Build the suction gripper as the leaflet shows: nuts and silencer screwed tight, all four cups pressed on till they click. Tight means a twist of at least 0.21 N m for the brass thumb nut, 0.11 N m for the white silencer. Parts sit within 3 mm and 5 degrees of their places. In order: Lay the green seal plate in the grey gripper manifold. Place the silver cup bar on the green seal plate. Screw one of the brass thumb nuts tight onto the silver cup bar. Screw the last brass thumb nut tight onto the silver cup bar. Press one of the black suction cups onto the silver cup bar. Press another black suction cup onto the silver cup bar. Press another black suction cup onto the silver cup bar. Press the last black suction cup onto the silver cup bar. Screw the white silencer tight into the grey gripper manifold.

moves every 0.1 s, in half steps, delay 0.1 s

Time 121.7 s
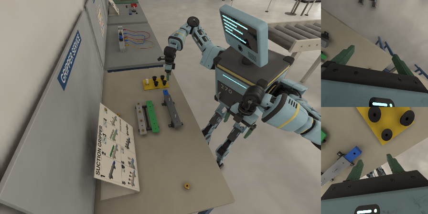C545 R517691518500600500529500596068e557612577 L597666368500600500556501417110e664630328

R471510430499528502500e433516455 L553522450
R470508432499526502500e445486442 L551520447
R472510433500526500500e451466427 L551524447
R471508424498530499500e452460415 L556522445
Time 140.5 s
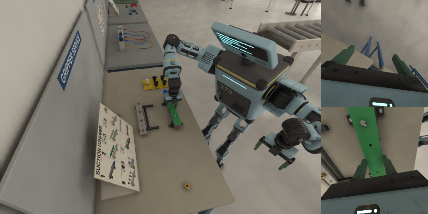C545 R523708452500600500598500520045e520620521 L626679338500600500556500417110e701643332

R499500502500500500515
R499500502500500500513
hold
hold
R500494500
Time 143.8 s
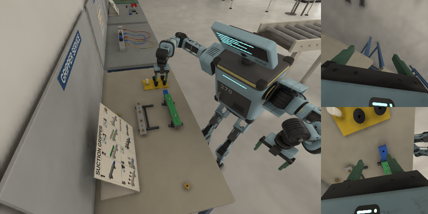C545 R502686507498600499599502510066e542635574 L626679338500600500556500417110e701643332

R482504529498510499500e513520516
R482504529498510499500e511518512
R482508529497510500500e514522512
R483510527496508499500e512526511
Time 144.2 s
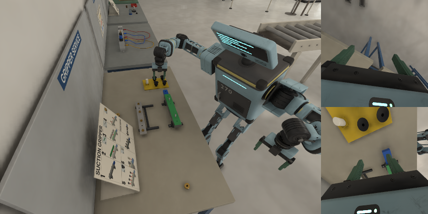C545 R498687513498600497600502502066e545640577 L626679338500600500556500417110e701643333

R486512524495506497500e506532509
R485514519497506498500e505530506
R484518516497506498500e502530504
R485518511495506497500e502528501
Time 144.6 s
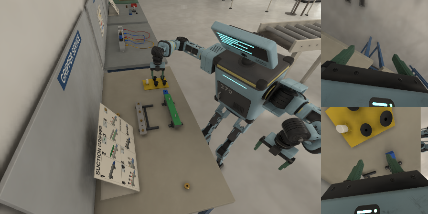C545 R495691518500600494600500498066e546646579 L626679338500600500556500417110e701643332

R487518505495504497500e500500500
R487518501495502497500
R487518494497500498500
R488522489498498496500
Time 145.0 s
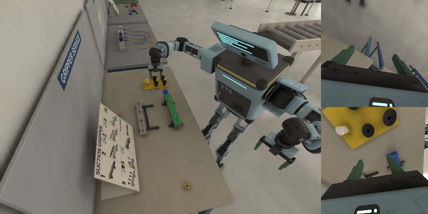C545 R492695518502599490600497496066e545644578 L626679339500600500556500417110e701643333

R485516483497496498500e476622471
R485514480497494498500
R483518476497494498500
R477520474498494496500
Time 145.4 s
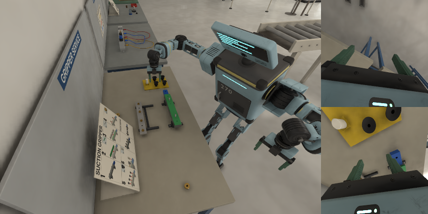C545 R490696514504599490600496500066e542642575 L626679339500600500556500417110e701643332

R474520465498492496500
R472520456498490496500
R471518448498488496500
R473514445500486497500e455498452
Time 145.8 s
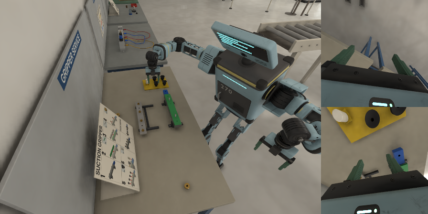C545 R487697510505599490600496504066e538645571 L626679339500600500556500417110e701643332

R476508447501486498500
R481492460503490502500
R488490475505492503500
R488488475504492505500
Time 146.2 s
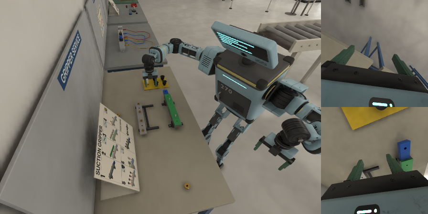C545 R483697501505600493599496512066e531642563 L626679338500600500556500417110e701642333

R487488476505492503500
R488488479505494503500
R488486482505494503500
R490486486504496505500
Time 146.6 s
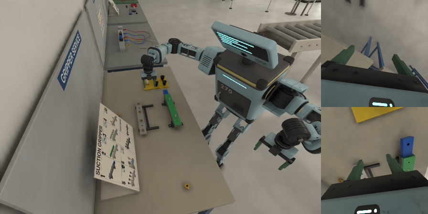C545 R480694496503600497599498517066e528640558 L626679338500600500556500417110e701642333

R492488487504496505500
R495492489503496502500
R496492492503498502500
R496494495503498502500
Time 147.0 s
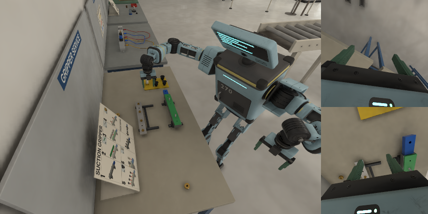C545 R479692494501600499598500519066e527639555 L626679338500600500556500417110e701642333

R497496498
R498498499
hold
hold
R514506525
